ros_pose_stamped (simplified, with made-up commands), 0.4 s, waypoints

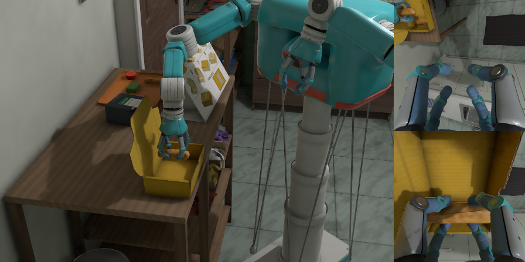R 554 -116 97, 8 6 -99, 11 99 7, 37, tips 0 -25 122, 25 0 122, 0 25 122, -25 0 122. L 399 200 392, 33 -12 -94, -93 15 -34, 38, tips 0 26 123, 26 0 123, 0 -25 123, -26 0 123. Base. Camera 1333 959 953, -54 -67 -51, -77 64 -2
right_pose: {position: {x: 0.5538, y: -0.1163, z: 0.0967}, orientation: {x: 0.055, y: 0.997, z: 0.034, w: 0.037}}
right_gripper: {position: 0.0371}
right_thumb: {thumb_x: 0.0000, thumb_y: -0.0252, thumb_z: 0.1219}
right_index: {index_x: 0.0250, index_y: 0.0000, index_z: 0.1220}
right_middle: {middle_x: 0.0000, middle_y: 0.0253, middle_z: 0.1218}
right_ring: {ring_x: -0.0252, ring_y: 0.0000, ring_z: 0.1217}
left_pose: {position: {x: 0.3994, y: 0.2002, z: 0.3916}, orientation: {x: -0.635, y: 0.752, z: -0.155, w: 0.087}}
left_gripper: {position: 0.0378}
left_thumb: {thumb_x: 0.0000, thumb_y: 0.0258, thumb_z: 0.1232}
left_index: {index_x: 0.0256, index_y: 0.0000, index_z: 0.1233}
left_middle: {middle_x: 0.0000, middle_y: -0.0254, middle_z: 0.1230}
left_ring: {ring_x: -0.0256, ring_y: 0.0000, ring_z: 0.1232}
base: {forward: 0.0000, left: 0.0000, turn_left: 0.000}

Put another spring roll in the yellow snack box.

right_pose: {position: {x: 0.5585, y: -0.1156, z: 0.0961}, orientation: {x: 0.056, y: 0.997, z: 0.036, w: 0.041}}
right_gripper: {position: 0.0228}
right_thumb: {thumb_x: 0.0000, thumb_y: -0.0122, thumb_z: 0.1164}
right_index: {index_x: 0.0041, index_y: 0.0010, index_z: 0.1120}
right_middle: {middle_x: 0.0010, middle_y: 0.0053, middle_z: 0.1128}
right_ring: {ring_x: -0.0072, ring_y: 0.0010, ring_z: 0.1137}
left_pose: {position: {x: 0.3988, y: 0.2000, z: 0.3923}, orientation: {x: -0.632, y: 0.754, z: -0.156, w: 0.088}}
left_gripper: {position: 0.0379}
left_thumb: {thumb_x: 0.0000, thumb_y: 0.0251, thumb_z: 0.1235}
left_index: {index_x: 0.0257, index_y: 0.0000, index_z: 0.1233}
left_middle: {middle_x: 0.0000, middle_y: -0.0252, middle_z: 0.1231}
left_ring: {ring_x: -0.0257, ring_y: 0.0000, ring_z: 0.1231}
